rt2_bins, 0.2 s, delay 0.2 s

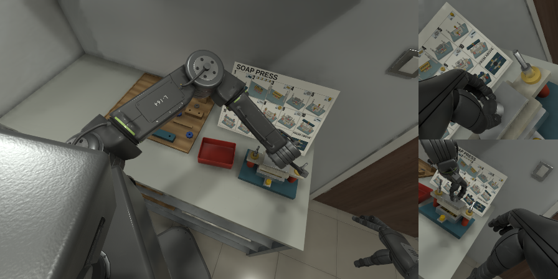R 543 -189 250, -10 26 -96, 72 68 12, 81, tips 13 -10 103, 18 89 104, 3 90 105, -11 90 102, -24 88 86. L 590 99 132, 0 0 -100, -89 -45 0, 21, tips 12 -22 104, 20 -55 105, 4 -57 105, -8 -36 47, -18 -35 43. Base. Camera 187 -57 753, 29 47 -83, 88 -47 4

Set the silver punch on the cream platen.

0 128 128 128 128 128 128 0 128 128 128 128 128 128 128 128 128 128 128 128 128 128 128 127 128 124 128 128 128 234 128 128 128 128 128 128 128 128 128 128 128 128 128 128 128 128 128 128
